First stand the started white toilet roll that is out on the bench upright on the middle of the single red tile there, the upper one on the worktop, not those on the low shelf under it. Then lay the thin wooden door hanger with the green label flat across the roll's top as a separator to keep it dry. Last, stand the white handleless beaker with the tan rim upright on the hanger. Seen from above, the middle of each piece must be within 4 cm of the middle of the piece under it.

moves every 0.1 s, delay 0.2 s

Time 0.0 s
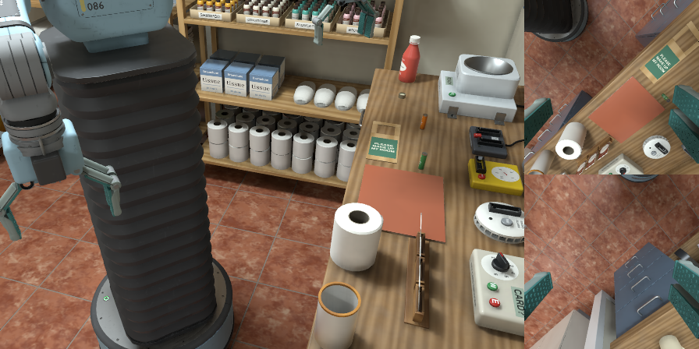C536 R433609372499600500588500548120e406570422 L548590507500600500588500548120e531536565

hold
R500501500 L500501500
R500505500e500505500 L500505500e500505500
R500511500e500511500 L500511500e500511500
R500517500e500518500 L499517500e500517500
R500521500e500522500 L499521500e500522500
R500525500e500525500 L500525500e501529500
R500526500e500525501 L500526500e501531500
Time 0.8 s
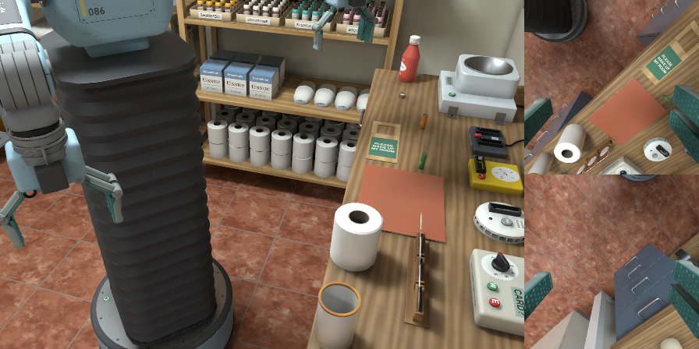C536 R433615372500600500588500548120e406577422 L547596507500600500588500548120e531543565

R500523500e500523500 L500523501e501526500
R500522500e500523500 L500522501e500523500
R499522500e500523500 L500522500e500522500
R499520500e500521500 L499520500e500519500
R500520500e500521500 L499520500e500520500
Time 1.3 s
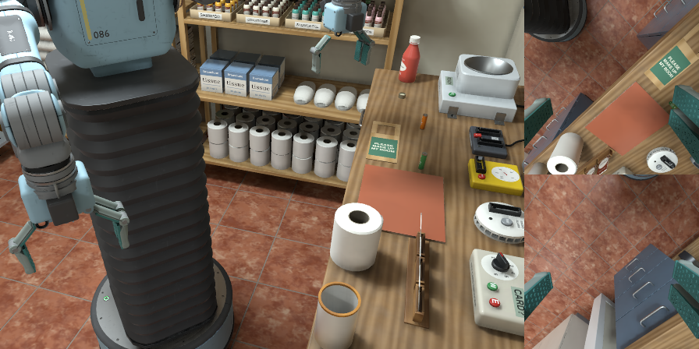C536 R433628372499600500588500548120e406590422 L548609507500600500588500548120e531558565

R500522500e500522500 L500522500e500522500
R500523501e500523500 L500522500e500523500
R500520500e500521500 L500520500e500520500
R500519500e500520500 L500519500e500519500
R499520500e500520500 L499520501e500520500
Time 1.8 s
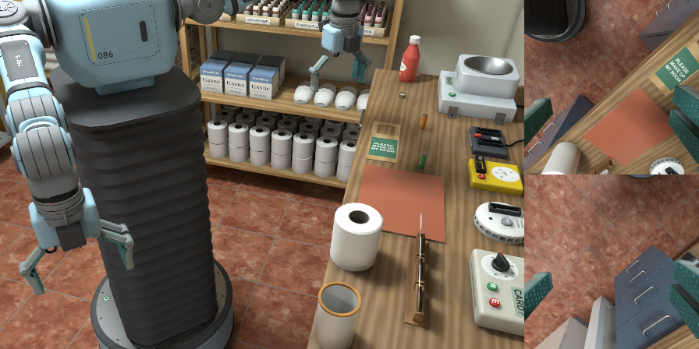C536 R433640372500600500588500548120e406601422 L548621507500600500588500548120e531568565

R499522500e500522500 L499521500e500522500
R500520500e500521500 L500520500e500520500
R500520500e500521500 L500521500e500521500
R500521500e500521500 L500521500e500522500
R500520500e500520500 L500520500e500520500
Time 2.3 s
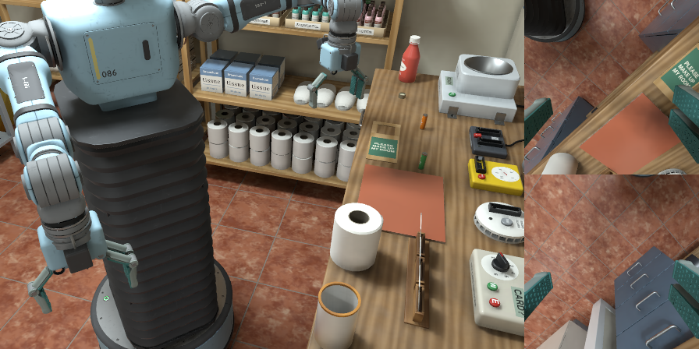C536 R433650372500600500588500548120e406612422 L548631507500600500588500548120e531579565

R500517500e500519500 L500517500e499515500
R500512500e501516499 L499512500e498509500
R500507500 L499506500
L500502500
hold
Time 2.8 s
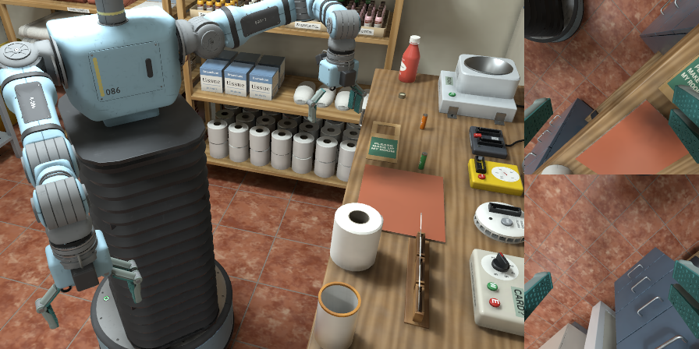C536 R433659372499600500588500548120e406621422 L547640507500600500588500548120e531586565

R499501501
hold
hold
hold
L504501497498501499500
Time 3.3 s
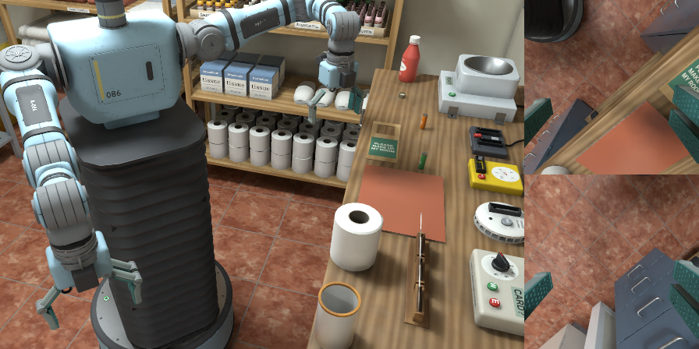C536 R433659372500600500588500548120e406621422 L548640507500600500588500548120e531586565

L510502492494502499500
L517504487490503498500
L524506481486504496500e507544497
L528509473484505495500e506551491
L529511465483506495500
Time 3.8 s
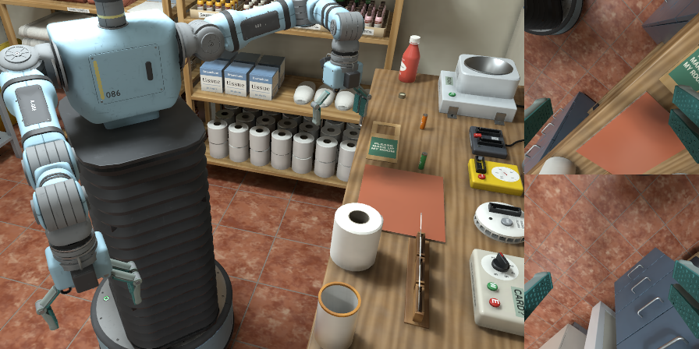C536 R433659372500600500588500548120e406621422 L553641503502599490590503544120e532596565

L526511457483506495500
L521513447483507495500
L514511438484509494500
L504508430486510494500
L494503425488512495500
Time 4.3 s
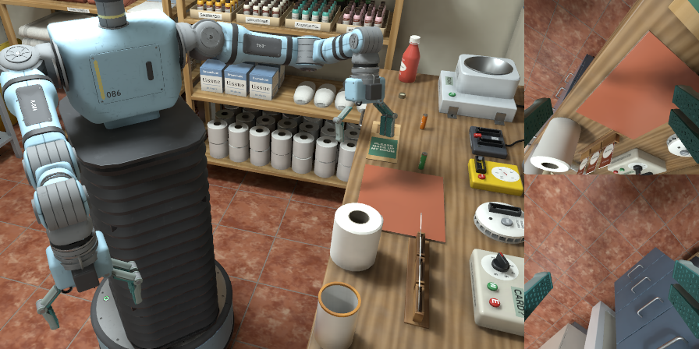C536 R433659372500600500588501548120e406621422 L566647483505592460595509531120e534625546

L484498425490513495500
L476492428492514494500
L472487436494513494500
L471485446496512495500
L474486458497510496500
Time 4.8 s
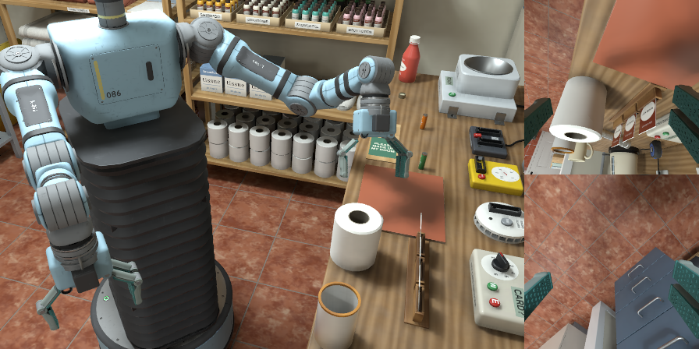C536 R433659372499600500588501548120e406621422 L561647446499584445600505506120e527633511

L482490473498507496500
L490494486
hold
L500499500499500500500
hold
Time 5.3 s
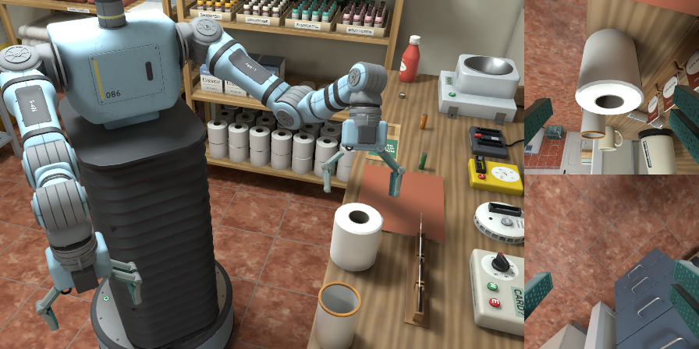C536 R433659372499600500588500548120e406621422 L551642430496582443600500492120e522630499

R500500500 L500500500
L499505497
L498514490
L498522484
L497526481
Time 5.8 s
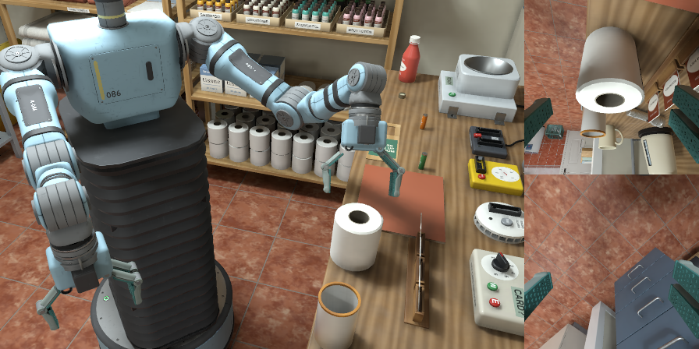C536 R433659372499600500588500548120e406620422 L551643429496582443600500492120e521631498

L497526482
L499522484
L500515488
hold
hold
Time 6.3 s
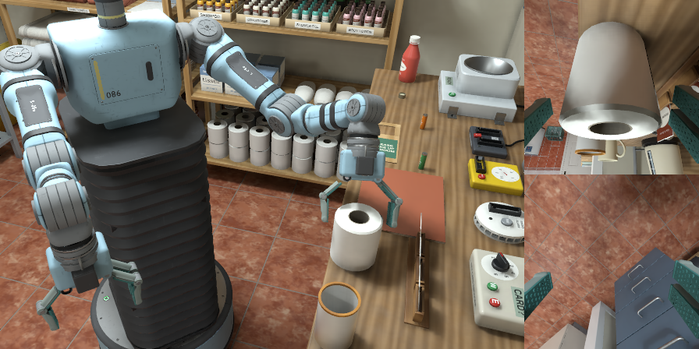C536 R433659372499600500588500548120e406621422 L551656420495582443600501492120e517633493

hold
L500500500500500500460
hold
hold
hold
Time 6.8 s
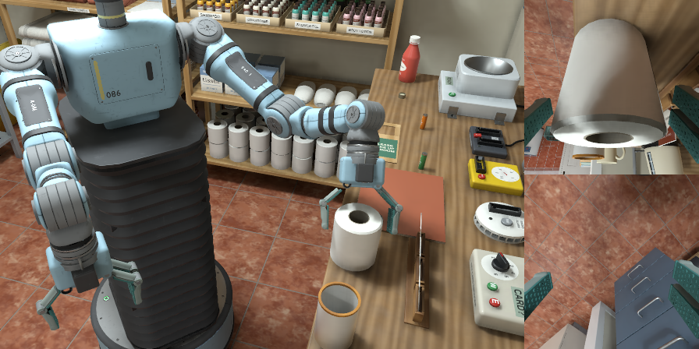C536 R433659372500600500588500548120e406620422 L551657419495582443600500492117e517633493

hold
hold
L500497500
L500488500
L500480500
